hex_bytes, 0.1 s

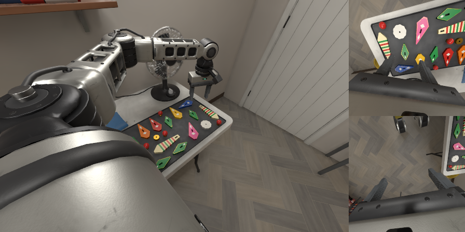R 339 131 56, 0 100 0, -66 0 75, 110. L 117 362 480, 0 100 0, -97 0 -23, 64. Base. Head 49 46. Camera 1270, 0 72 70, 100 0 0

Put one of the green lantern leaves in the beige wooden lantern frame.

8008008008008008000007CD80589780A7E97436AE800800800800800
